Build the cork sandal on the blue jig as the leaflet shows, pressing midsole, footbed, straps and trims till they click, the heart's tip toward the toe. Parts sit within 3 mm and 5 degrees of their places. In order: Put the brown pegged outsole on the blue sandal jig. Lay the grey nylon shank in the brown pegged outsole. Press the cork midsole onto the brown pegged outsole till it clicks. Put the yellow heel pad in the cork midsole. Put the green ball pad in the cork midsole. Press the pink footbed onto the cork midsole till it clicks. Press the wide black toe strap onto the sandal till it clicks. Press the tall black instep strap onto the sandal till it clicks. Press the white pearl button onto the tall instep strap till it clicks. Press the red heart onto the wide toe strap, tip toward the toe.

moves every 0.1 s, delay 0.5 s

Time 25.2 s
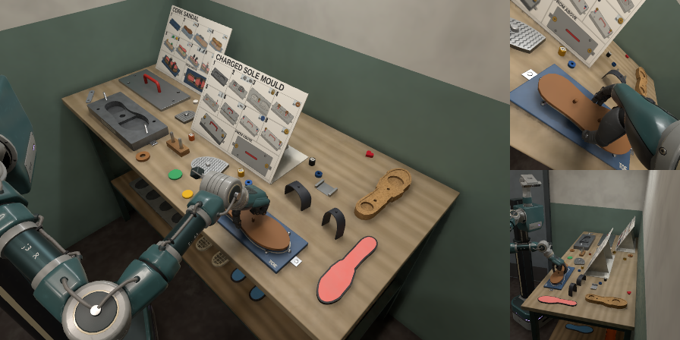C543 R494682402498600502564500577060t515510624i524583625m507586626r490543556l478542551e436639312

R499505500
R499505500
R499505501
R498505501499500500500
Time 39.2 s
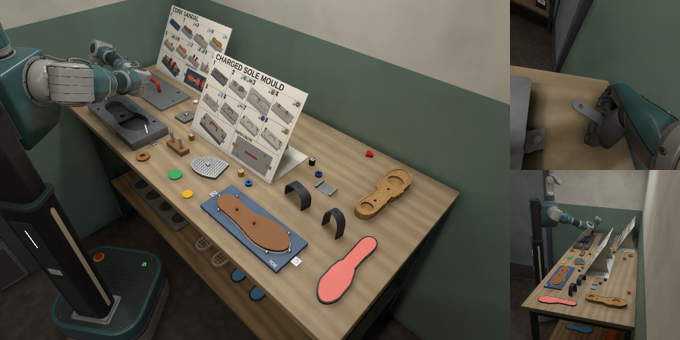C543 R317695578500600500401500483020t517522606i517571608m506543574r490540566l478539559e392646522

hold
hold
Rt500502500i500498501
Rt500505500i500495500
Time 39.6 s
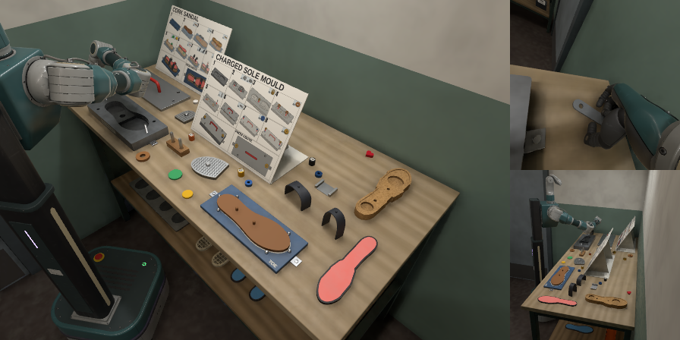C543 R317695578500600500401500483020t517522606i517571608m506543574r490540566l478539559e392646522

hold
R500499499t501504500i501495500
Ri501495500
Ri501495500
Rt500502500i500495500
R499500499t500503500i500495500
Rt499500500i500499500
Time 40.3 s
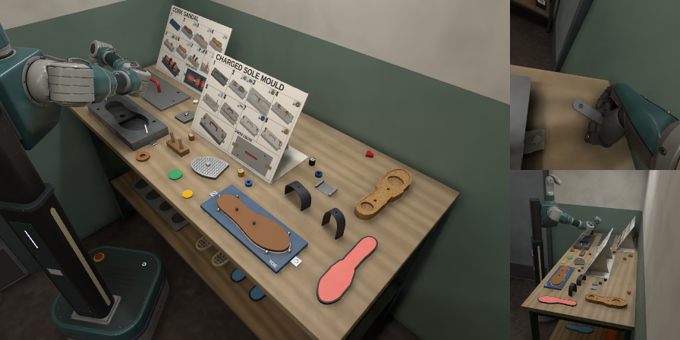C543 R317695578500600500401500483015t517526606i517567607m506543574r490540566l478539559e392646522

Rt500502498i500498498m500500499
Rt500503498i501497498m500500497r500500497l501500498
hold
Rt500504499i501494498m500500497r500500497l501500497
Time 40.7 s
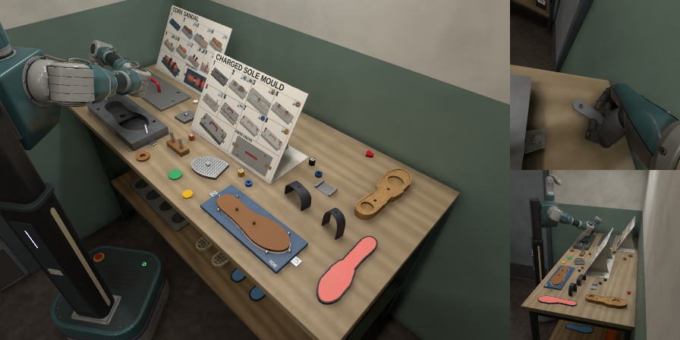C543 R317695578500600500401500483009t518528607i518562608m506543574r490540566l478539559e392646522

Rt500504498m500500497r500500497
Rt500505498i501493497m500500497l500500498
Ri501492496m500500497r500500497l500500498
hold
R499499499m500500497r500501497l501501498
R499490499
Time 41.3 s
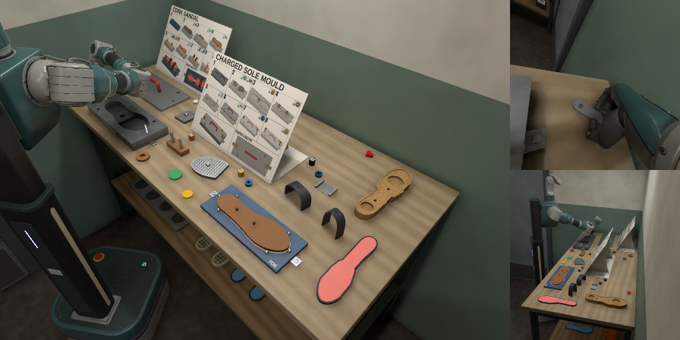C543 R317694578500600500401500483008t518530607i518562608m506543571r490540563l479539557e392646522

R499478499m500500497r500501498l500501498
R500462498
R502453495500499500500
R509452486499496500500t500506497m500501499r499501499l500501499
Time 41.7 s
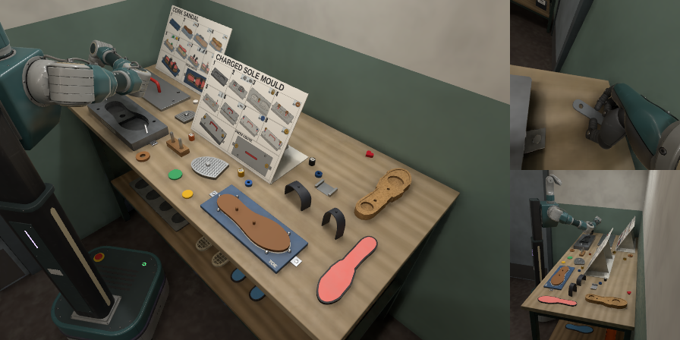C543 R317694578500600500401500483008t517530607i518562608m506543567r490540560l479539555e392646522

R517458475499492500500
R524473463500488499500e532495494
R529486457500485499500r500501499e535501489
R531497453499484500500e536507484
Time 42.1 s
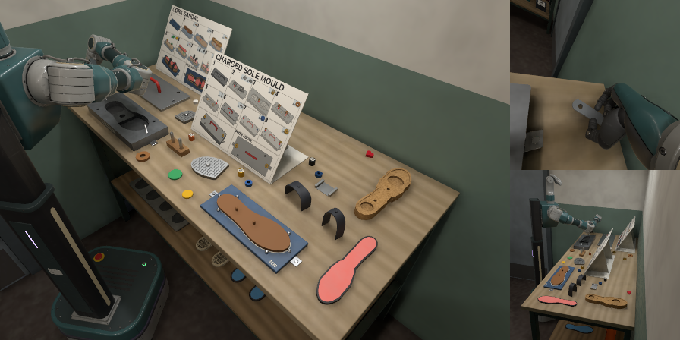C543 R317687577500600500401500483008t518530607i518562608m506544564r490541558l479541552e394643523

R531500453499484500500
R530501453499484500500
R528500456499485500500
R523501464499488500500
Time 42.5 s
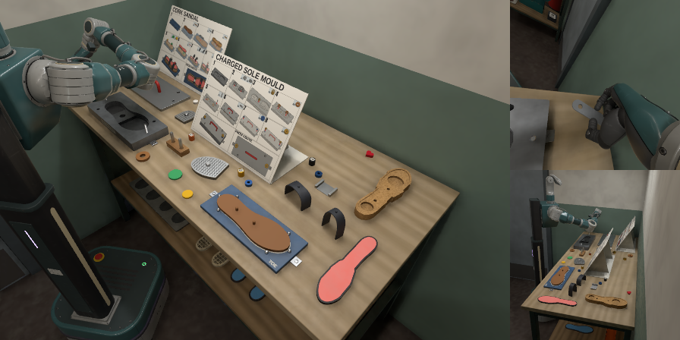C543 R323670569500600501404500473009t518530607i518562608m506544563r490542557l478541551e403638523

R517501474499491500500
R508501485499495500500
hold
hold
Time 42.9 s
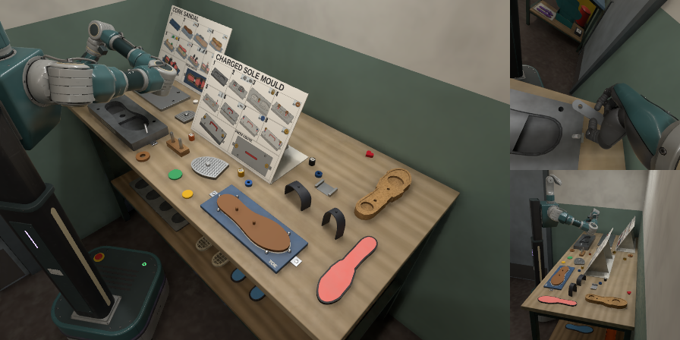C543 R337669550500600501412501453009t518530607i518562608m506544563r490543556l478542551e418641516

R499500499
hold
B499497499
B497492497
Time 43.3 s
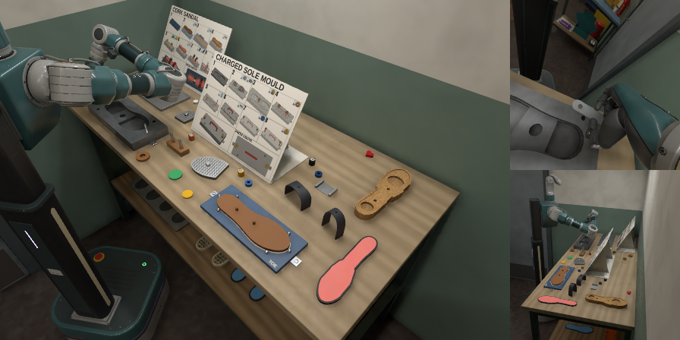C543 R345669539500600501419500442009t518530607i518562608m506544563r490543556l478542551e426643511

B494486495
B492480493
B490473491
B488467488
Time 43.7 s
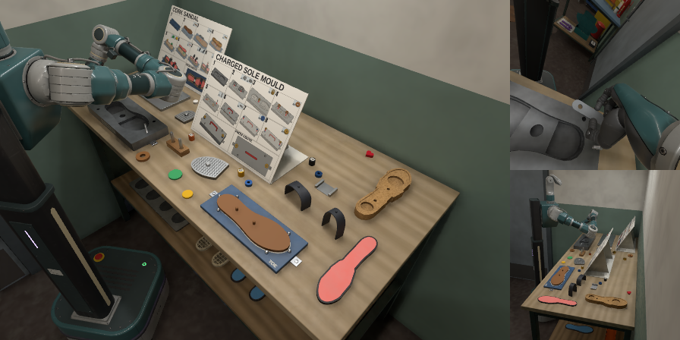C543 R345669539500600501419500442009t518530607i518562608m506544563r490543556l478542551e426643511

B485462486
B483458485
B481453484
B480449482
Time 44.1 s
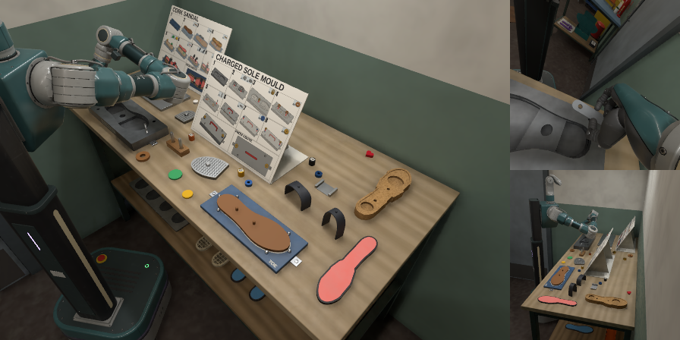C543 R349669537500600500418500442009t518530607i518562608m506544563r490543556l478542551e431643507

B478446480
B477443479
B476441479
B475439478
